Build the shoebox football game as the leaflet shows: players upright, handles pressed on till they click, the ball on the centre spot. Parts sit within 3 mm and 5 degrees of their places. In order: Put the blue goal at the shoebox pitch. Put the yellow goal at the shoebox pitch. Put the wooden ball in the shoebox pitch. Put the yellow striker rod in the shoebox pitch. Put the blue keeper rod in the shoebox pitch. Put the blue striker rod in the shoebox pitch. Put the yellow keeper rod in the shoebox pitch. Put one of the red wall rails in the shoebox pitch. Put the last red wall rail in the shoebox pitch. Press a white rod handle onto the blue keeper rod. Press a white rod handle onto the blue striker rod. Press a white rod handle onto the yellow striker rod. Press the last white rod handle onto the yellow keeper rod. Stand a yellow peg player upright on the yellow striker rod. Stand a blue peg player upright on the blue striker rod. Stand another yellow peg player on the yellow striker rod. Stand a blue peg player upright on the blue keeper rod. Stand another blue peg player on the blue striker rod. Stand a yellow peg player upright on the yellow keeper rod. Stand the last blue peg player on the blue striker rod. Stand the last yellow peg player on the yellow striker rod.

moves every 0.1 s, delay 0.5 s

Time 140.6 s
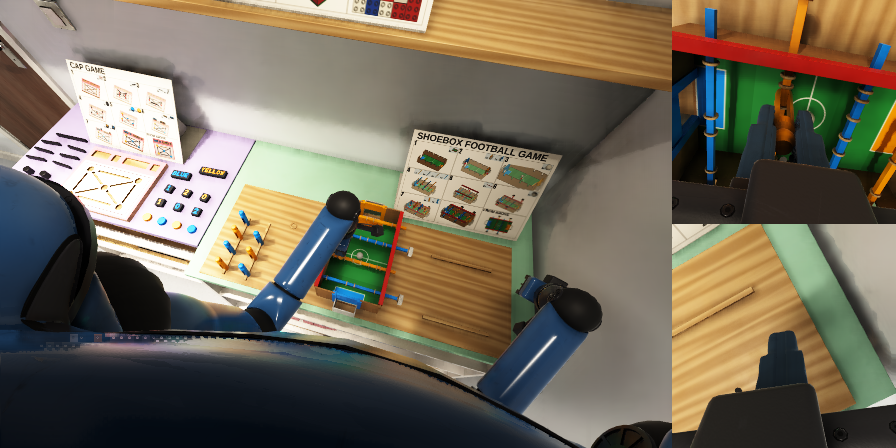C561 R620686305528587541583499444000e549653225 L503703338500600500529500596017e459652272

L501514500
L502507499
L502502499
hold
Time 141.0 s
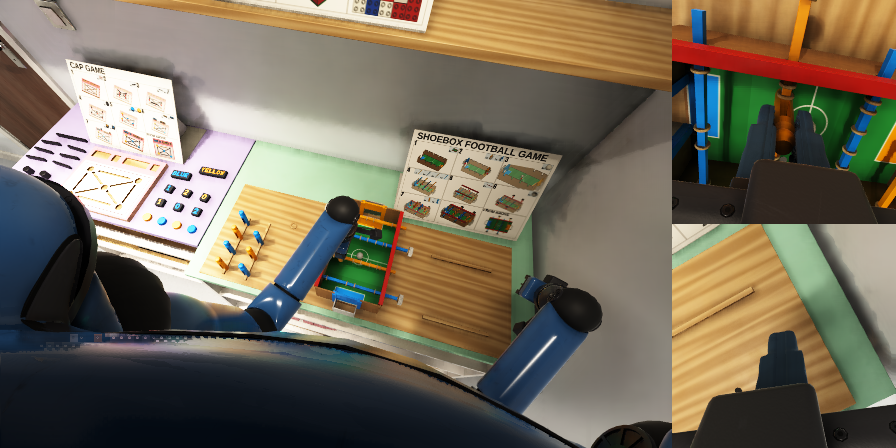C561 R620686305528587541583499444000e549653225 L503710338500600499529500596017e459652272

hold
L500499500500500500515
hold
L500500500
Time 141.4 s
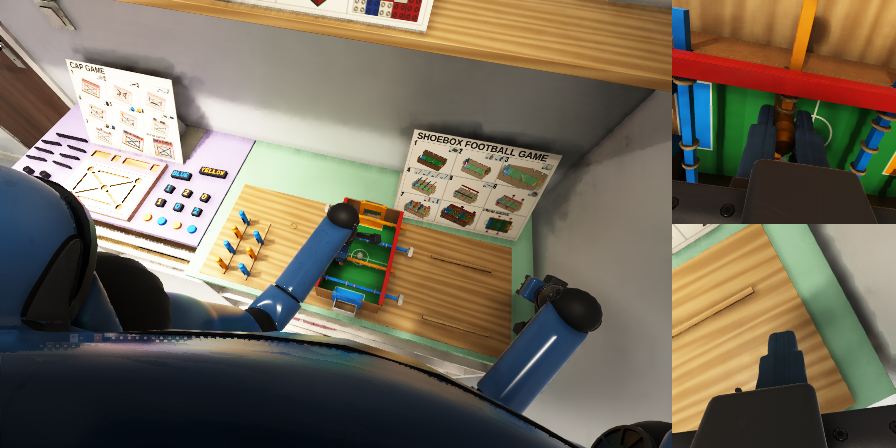C561 R620686305528587541583499444000e549653225 L504715338500600500529500596017e459652272

hold
L500499500
L500492500
L499485500
L493478501500504500500
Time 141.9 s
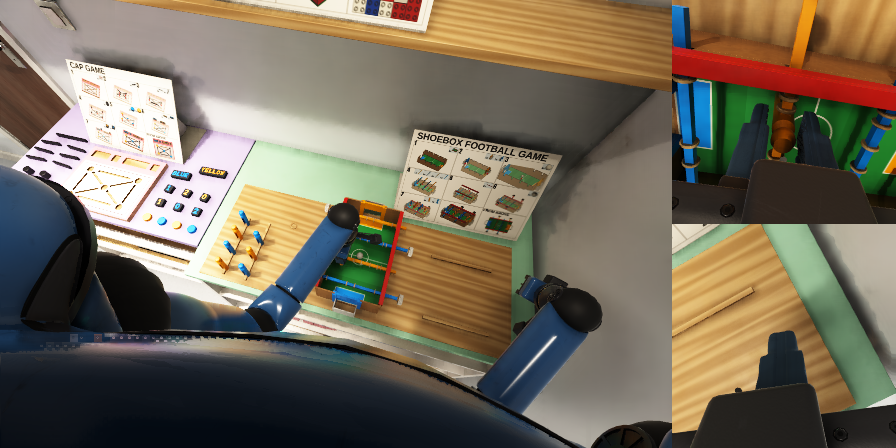C561 R620686305528587541583499444000e549653225 L504715338500600500529500596032e459652272

L484475504500510500500
L469481508500520500500
L456491511500529501500
L449498513500534501500
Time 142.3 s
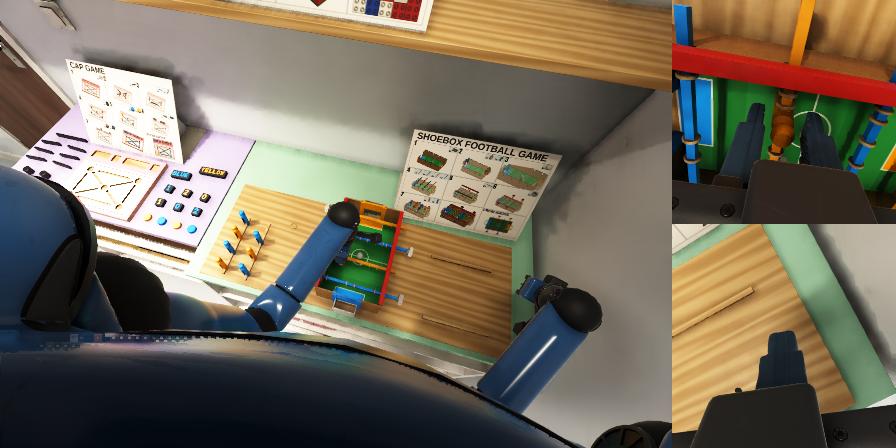C561 R620686305528587541583499444000e549653225 L504713338500600500529500596032e459652272

L446501514500536501500
L444503514500536501500
L444503515500536501500
L445503515500537501500
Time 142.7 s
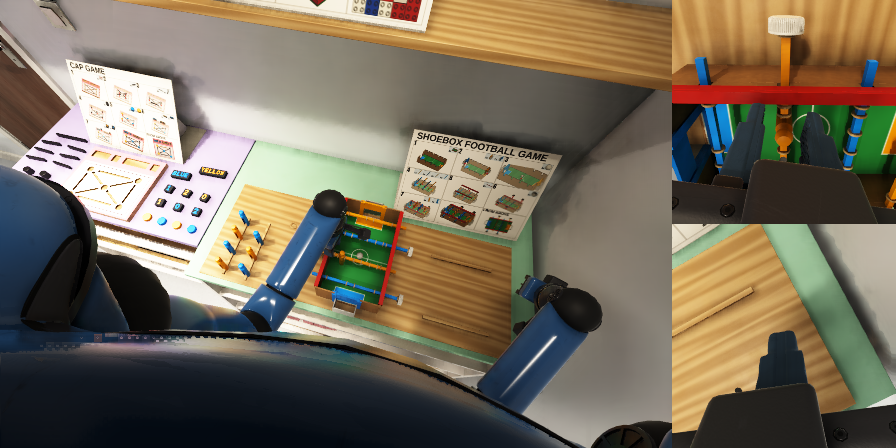C561 R620686305528587541583499444000e549653225 L494704341501600500550499586032e457653271

L445503515500537501500
L446503514500536501500
L449503513500533501500
L460502511501525501500
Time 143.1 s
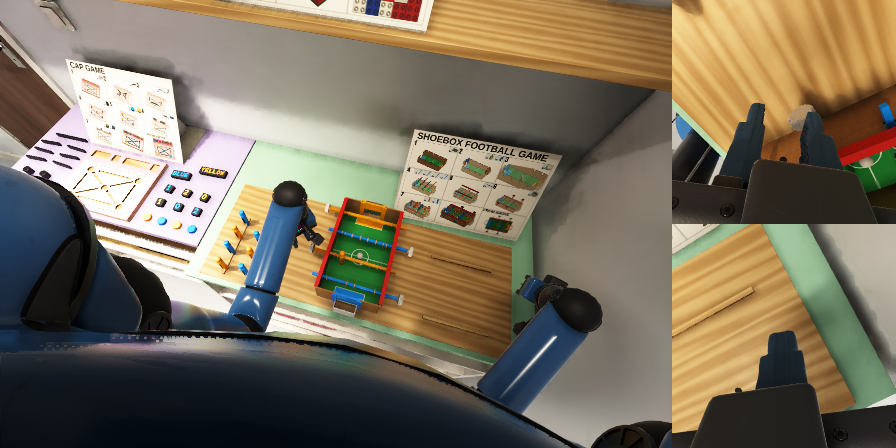C561 R620686305528587541583499444000e549653225 L470704347501600500588500548032e453653269

L474502508501517501500
L487501503500509501500
hold
hold
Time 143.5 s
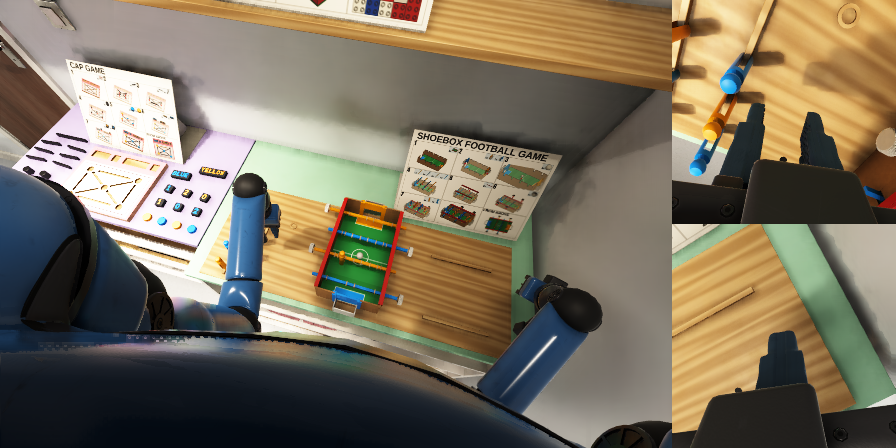C561 R620686305528587541583499444000e549653225 L446706353500600500600500495032e451653273

L500500500500500500500
hold
L500501501500500500504
L501506501
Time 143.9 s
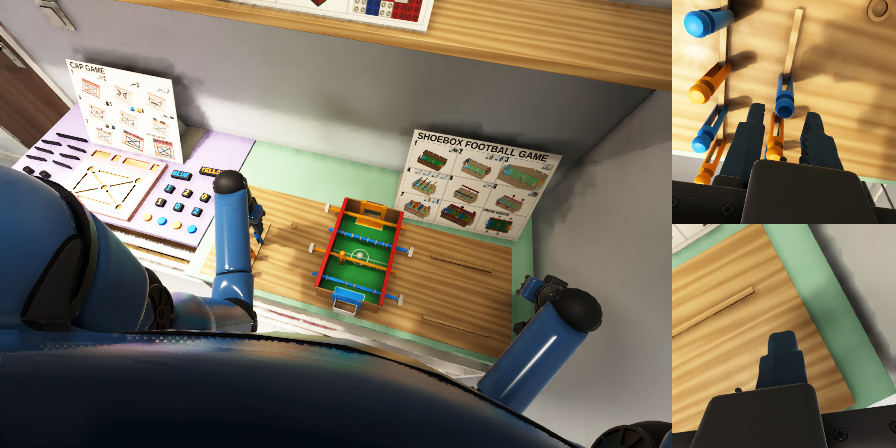C561 R620686305528587541583499444000e549653225 L437706355500600500596500473032e449652276

L501513501
L501520501
L500523500
L500518500
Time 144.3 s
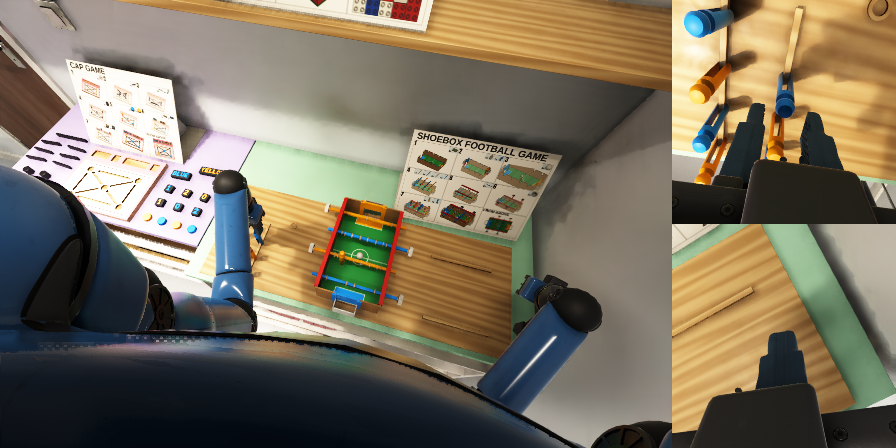C561 R620686305528587541583499444000e549653225 L436706355500600500596500473032e449652276

L500511500
hold
L500501500
hold
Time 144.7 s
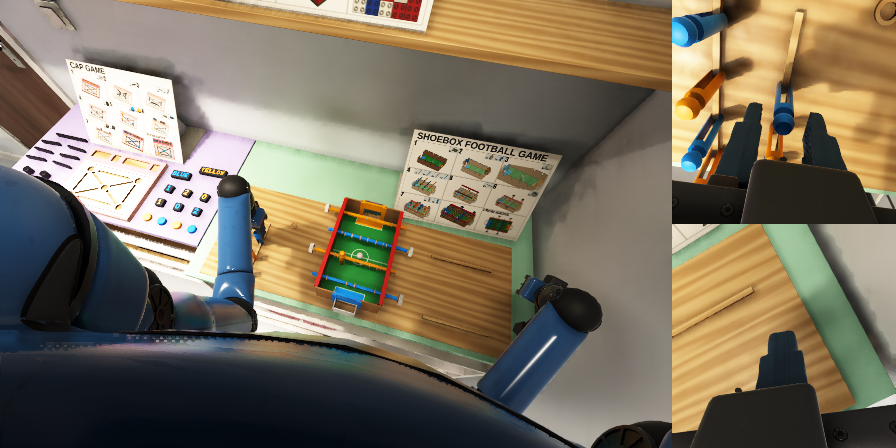C561 R620686305528587541583499444000e549653225 L437713356500600500596500473036e449652277

hold
L500499500500500500464
hold
hold
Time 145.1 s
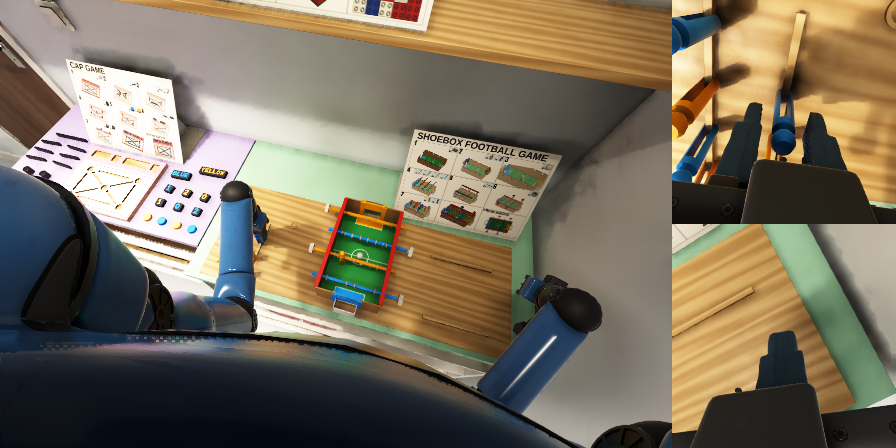C561 R620686305528587541583499444000e549653225 L437718356500600500596500473036e449652277

hold
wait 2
L500499500
L500493500
L501485500
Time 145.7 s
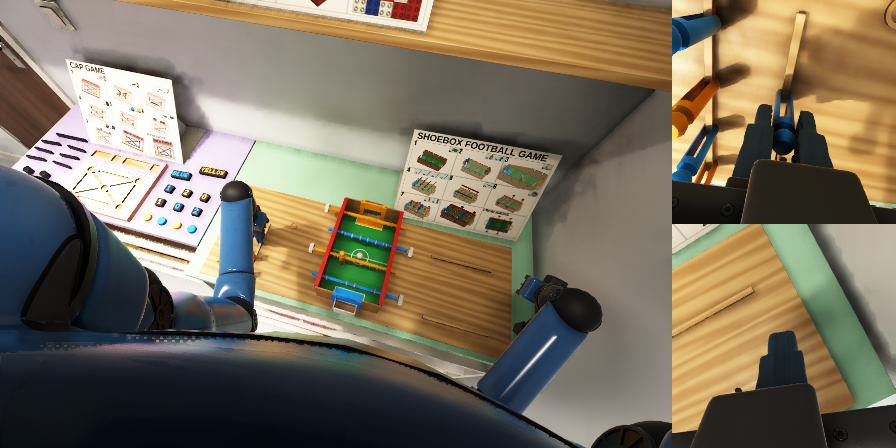C561 R620686305528587541583499444000e549653225 L437718356500600500596500473017e449652277

L505477499500503500500
L511471500500508500500
L526473500500516500500
L540479500499525500500
L549483500499531500500
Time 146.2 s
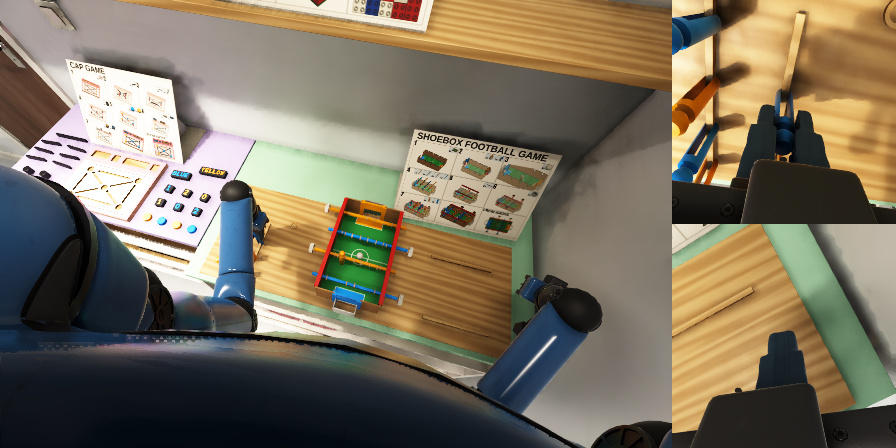C561 R620686305528587541583499444000e549653225 L437716356500600500596500473017e449652277

L553485501500533499500
L555486501500534499500
L555486501500535499500
L555487501500535500500
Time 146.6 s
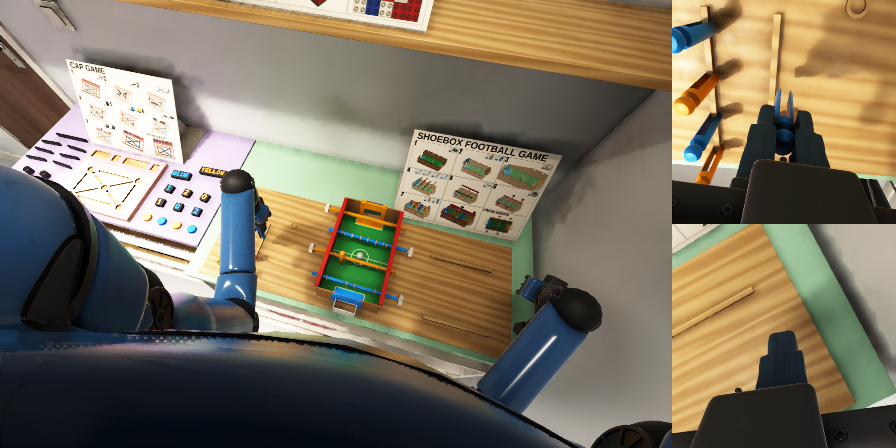C561 R620686305528587541583499444000e549653225 L443705356500600501592501461017e450652276

L555488501500535500500
L555490501499535499500
L555494501499534499500
L550503501500531499500
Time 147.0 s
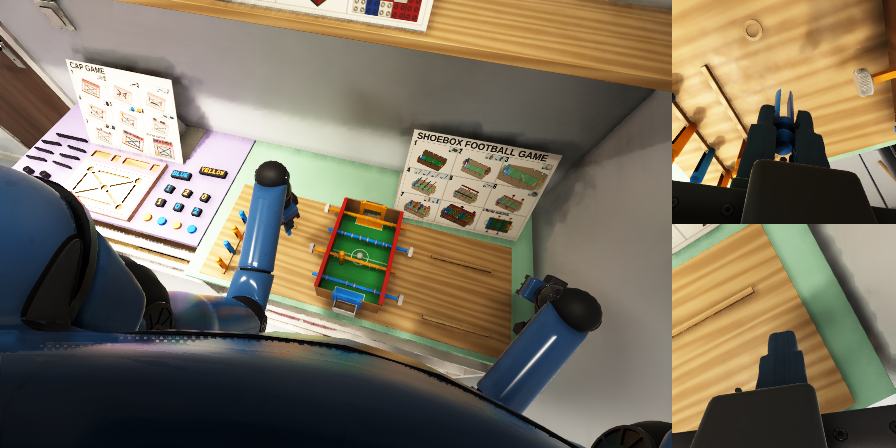C561 R620686305528587541583499444000e549653225 L466698356500600500562501422017e454652278

L542511501500526499500
L528515500500517500500
L514514500500509500500
L505508500501504499500
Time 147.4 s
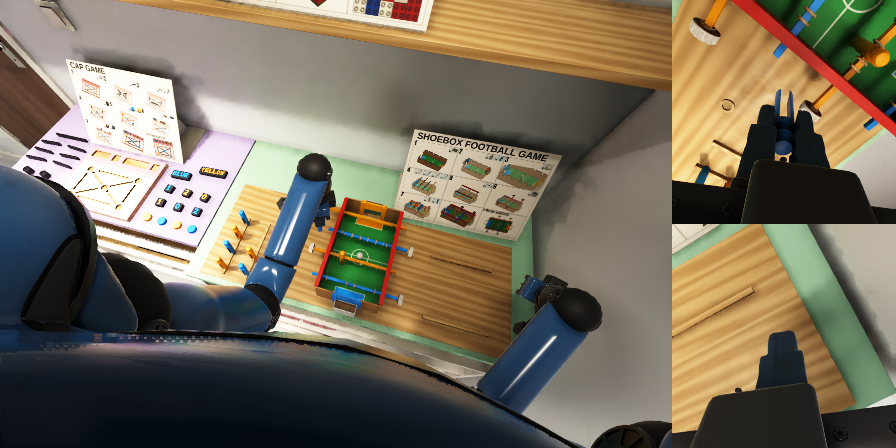C561 R620686305528587541583499444000e549653225 L490693357500600500513500401017e461650284

hold
hold
hold
L499503499
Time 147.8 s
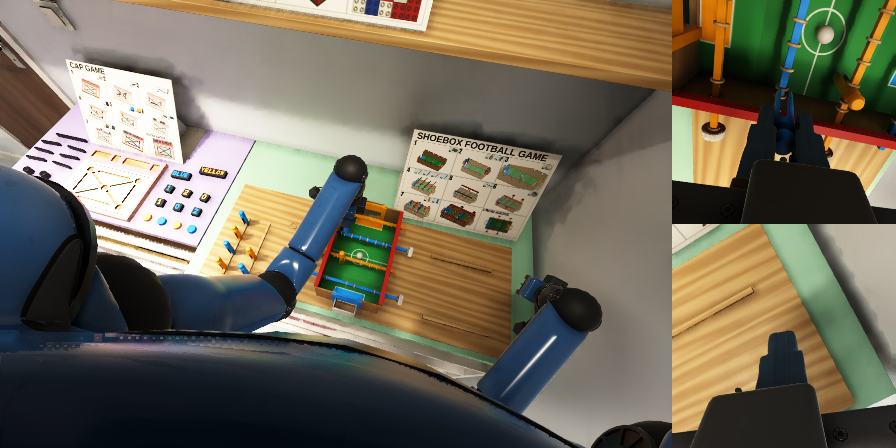C561 R620686305528587541583499444000e549653225 L508697357499600500474499403017e468647289

L499507499500500501500
L499509499
L500508500
hold
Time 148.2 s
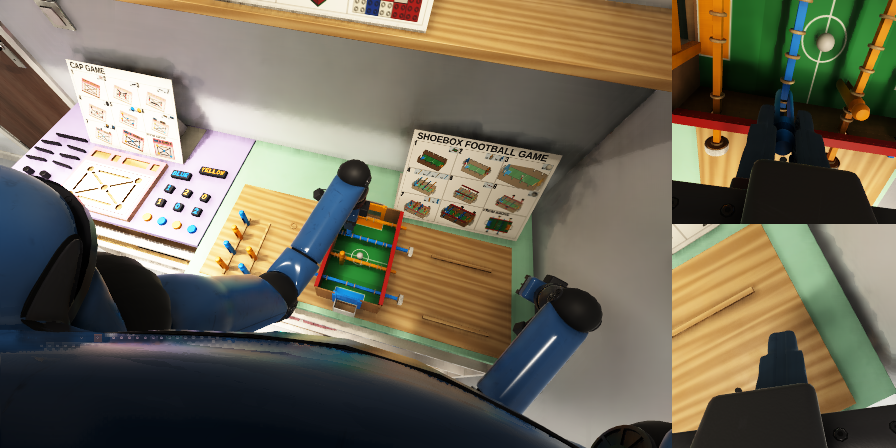C561 R620686305528587541583499444000e549653225 L510699357500600501471501404017e468647289

L500501500
hold
hold
L500504500
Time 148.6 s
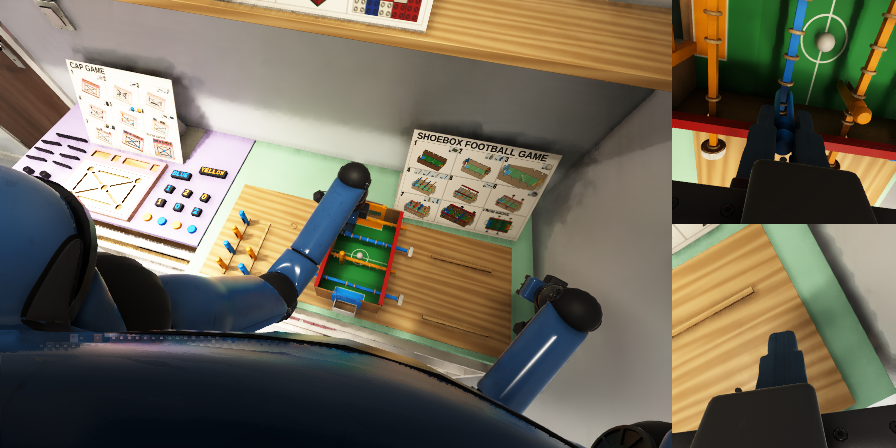C561 R620686305528587541583499444000e549653225 L509701357499600500471500404017e468647288

L500510500500499500500
L500516500
L500520500
L500520500
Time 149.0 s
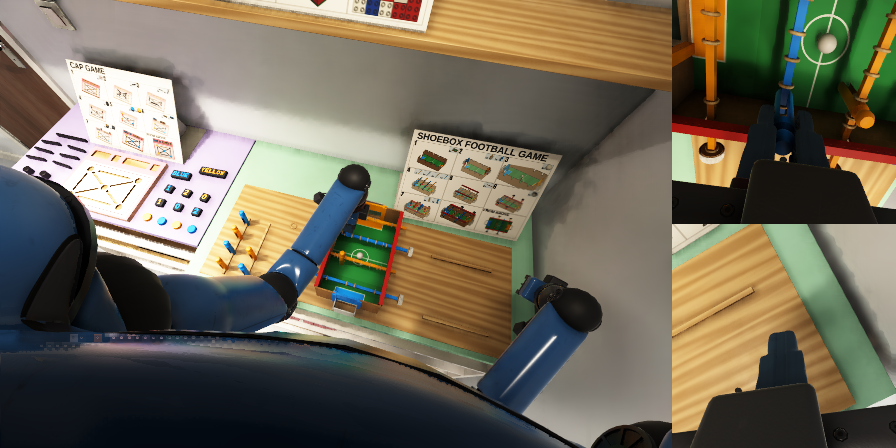C561 R620686305528587541583499444000e549653225 L509703357499600501471500404017e468647288

L500517500
L500512500
L500506500
L500502499
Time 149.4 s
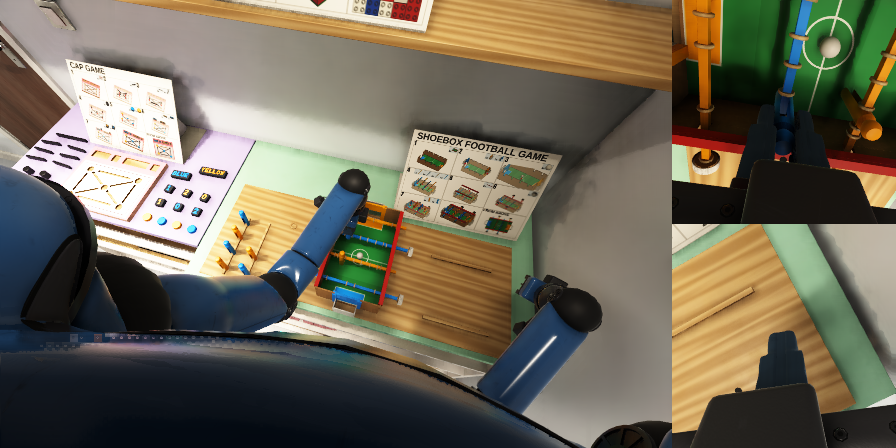C561 R620686305528587541583499444000e549653225 L509708357499600500472500404017e468647288

hold
L500500500
hold
L500500500500499500515
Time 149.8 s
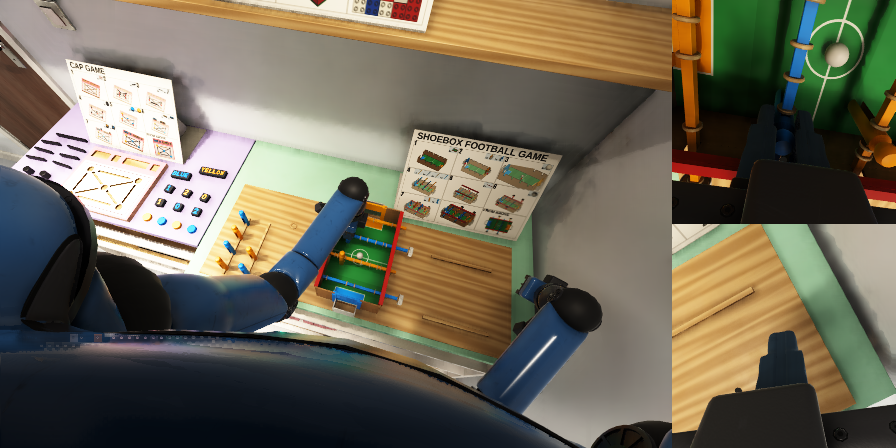C561 R620686305528587541583499444000e549653225 L509715357499600500471500404017e468647289

hold
L500499500
hold
hold
L500500500
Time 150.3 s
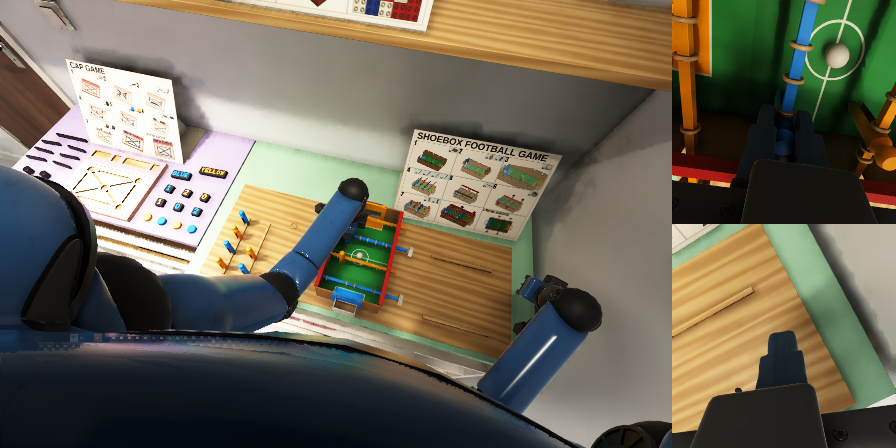C561 R620686305528587541583499444000e549653225 L509715357499600500472500404017e468647289

L500499500
L500492500
L498483499
L490476497500495500500
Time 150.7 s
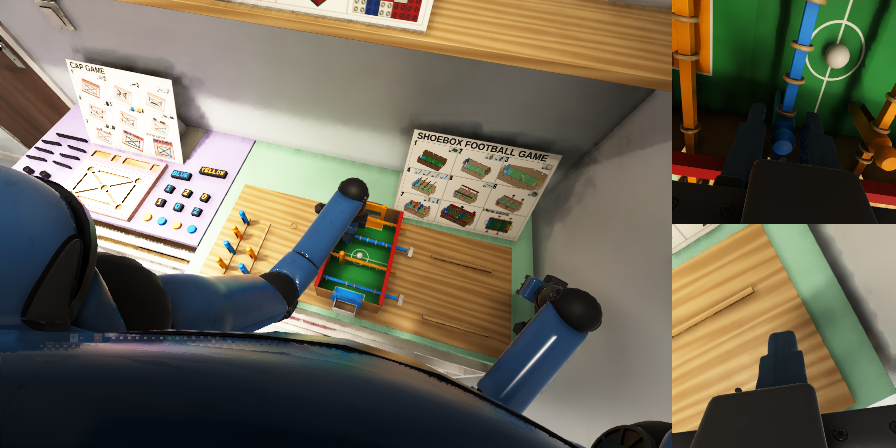C561 R620686305528587541583499444000e549653225 L509715357499600500472500404032e468647289

L479474496500487500500
L462483493499477500500
L448493490499470500500
L440499488500466500500
L438502488500464500500
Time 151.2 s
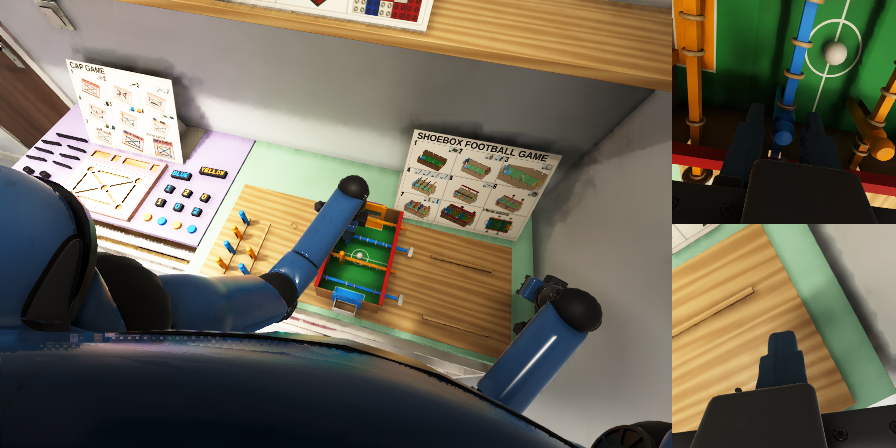C561 R620686305528587541583499444000e549653225 L509711357499600501472500404032e468647288

L439503488500463500500
L439503488499463501500
L439503488499464501500
L439503488500464501500
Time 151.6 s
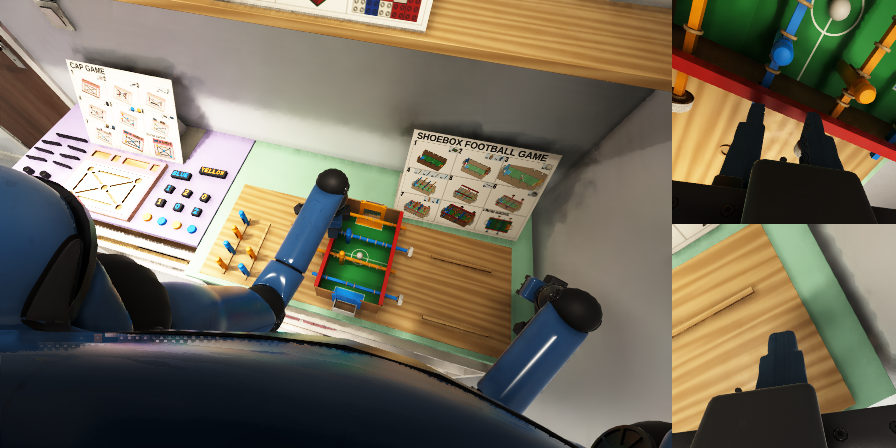C561 R620686305528587541583499444000e549653225 L494704354500600500504500400032e461651281

L440503488500464500500
L443503489500466500500
L455503491500473501500
L469503494500482501500
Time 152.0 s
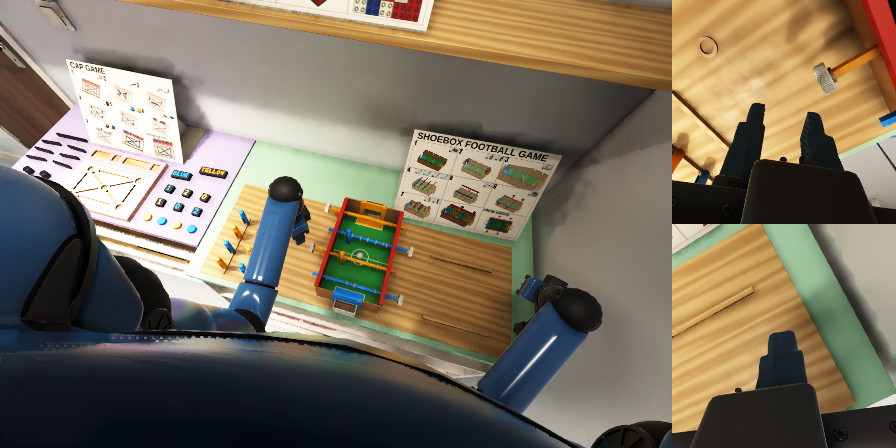C561 R620686305528587541583499444000e549653225 L467705349500600500556500417032e453653270

L484502497500491501500
hold
hold
hold
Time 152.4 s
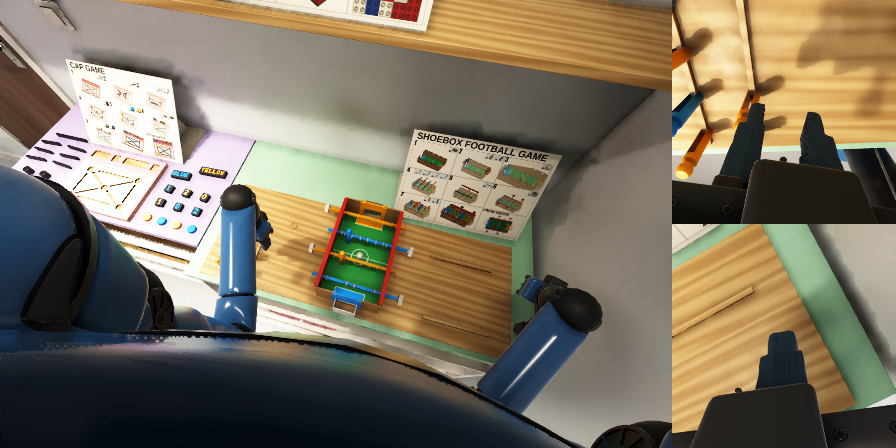C561 R620686305528587541583499444000e549653225 L441706344501600500590499457032e451653265

L501506500500500500504
L501514501
L501520501
L500523501
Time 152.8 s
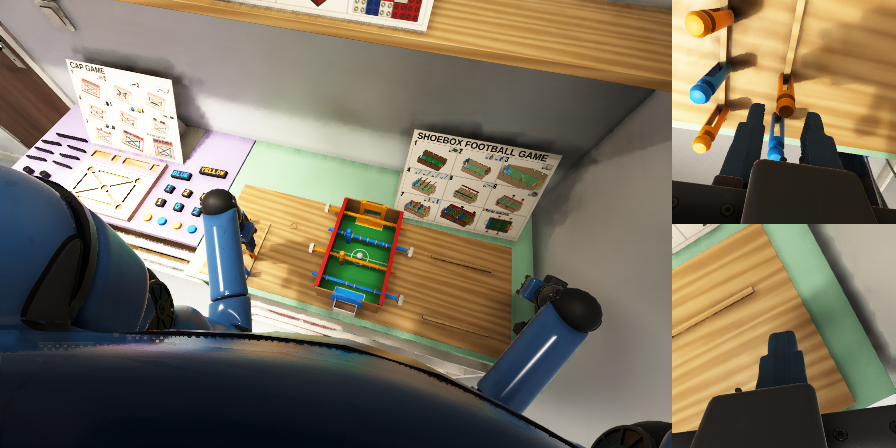C561 R620686305528587541583499444000e549653225 L433706342500600500596500473032e451653264

L500518500
L500511500
hold
L500501499
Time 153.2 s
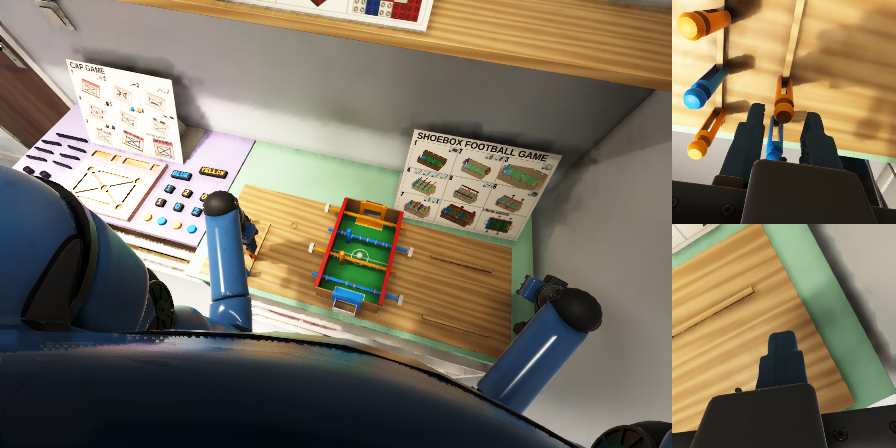C561 R620686305528587541583499444000e549653225 L433710342500600500596500473036e450653264

hold
hold
L500499500500500500464
hold
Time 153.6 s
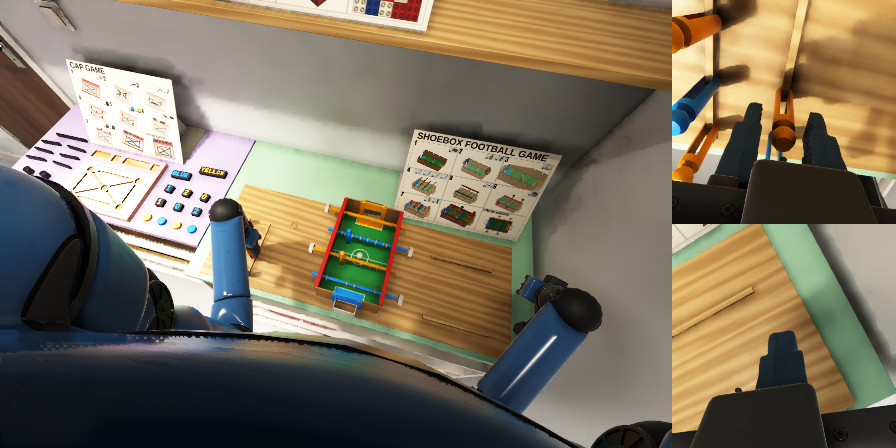C561 R620686305528587541583499444000e549653225 L433717342500600500596500473036e450653264

L500500500
hold
hold
hold
L500498500
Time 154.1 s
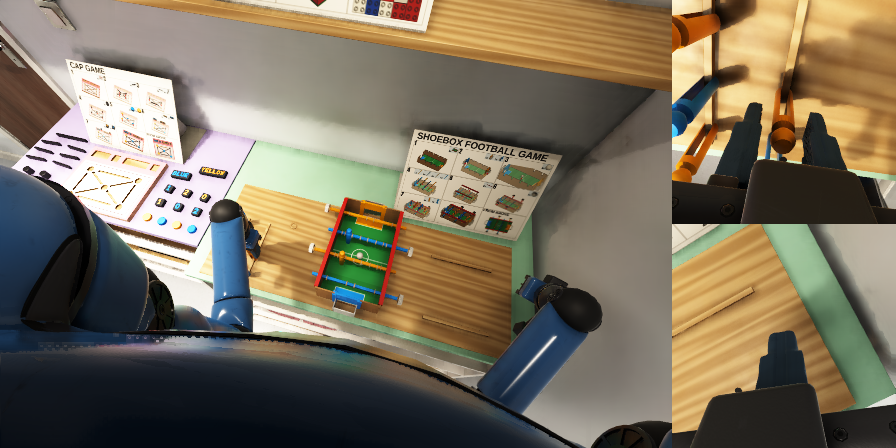C561 R620686305528587541583499444000e549653225 L433718342500600500596500473036e450653264

L500491500
L501483500500499500500
L507474499500496500500
L517469498500491500500
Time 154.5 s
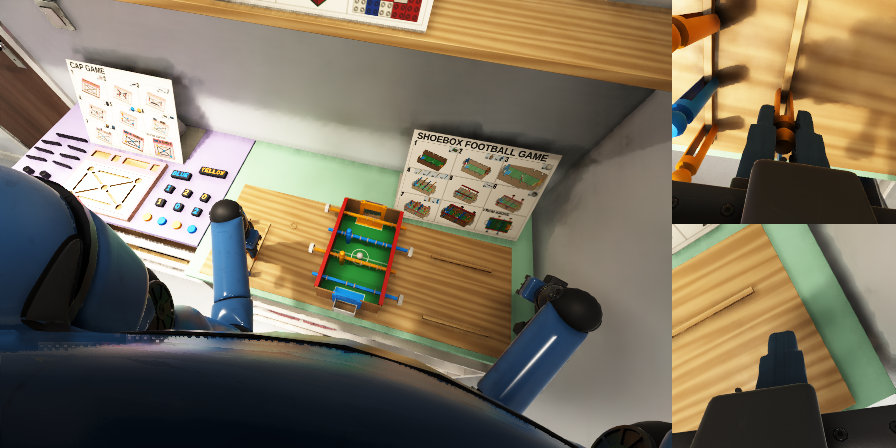C561 R620686305528587541583499444000e549653225 L433718342500600500596500473017e450653264

L534472497500482500500
L549478495499474500500
L557482494499469500500
L559483494500468499500
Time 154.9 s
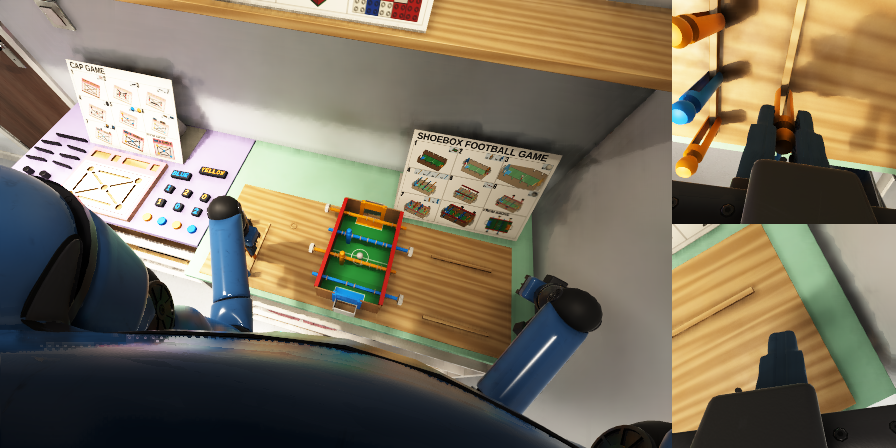C561 R620686305528587541583499444000e549653225 L434712342500600500597500474017e451653264

L560483494500468499500
L560484494500467499500
L561486494500466499500
L562488494500467499500
